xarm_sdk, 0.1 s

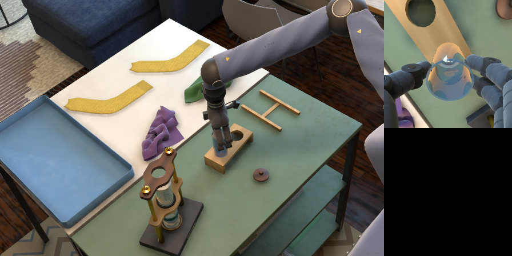R 845 -51 132, 0 0 -100, -95 30 0, 48, tips 0 -35 176, 15 35 178, -15 36 178. Camera -234 614 1576, 60 -31 -73, -56 -82 -11
arm.set_servo_cartesian([844.8, -51.2, 132.4, -180.0, 0.1, -107.4])
arm.set_gripper_position(269)
arm.move_thumb(0.0, -35.3, 175.8)
arm.move_index(15.2, 35.2, 177.5)
arm.move_middle(-15.2, 35.6, 177.7)

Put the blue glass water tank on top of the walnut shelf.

arm.set_servo_cartesian([844.9, -50.8, 140.3, -180.0, 0.1, -107.4])
arm.set_gripper_position(187)
arm.move_thumb(0.0, -20.4, 171.9)
arm.move_index(15.2, 22.6, 174.7)
arm.move_middle(-15.2, 22.0, 174.8)
